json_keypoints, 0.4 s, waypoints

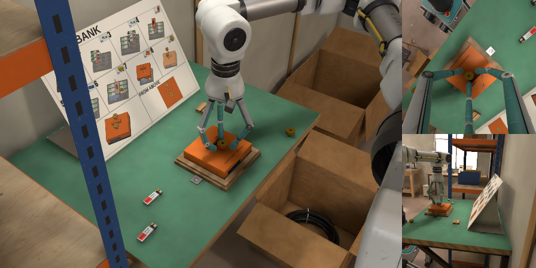R 440 -210 914, 0 0 -100, 99 12 0, 35, tips 0 -24 200, 21 12 200, -21 12 200. Camera 94 429 1582, 40 -63 -66, -85 -53 -1
{"arm": {"points": [439.7, -210.2, 1033.5, 412.0, -213.4, 913.6, 467.1, -206.6, 913.5], "thumb": [0.0, -23.9, 199.6], "index": [20.7, 12.3, 199.8], "middle": [-21.1, 12.3, 199.7]}}

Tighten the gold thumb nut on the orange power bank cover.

{"arm": {"points": [439.5, -210.0, 1032.3, 412.6, -216.8, 912.3, 465.8, -202.6, 912.2], "thumb": [0.0, -23.7, 199.6], "index": [20.2, 12.1, 199.3], "middle": [-20.8, 11.8, 199.2]}}
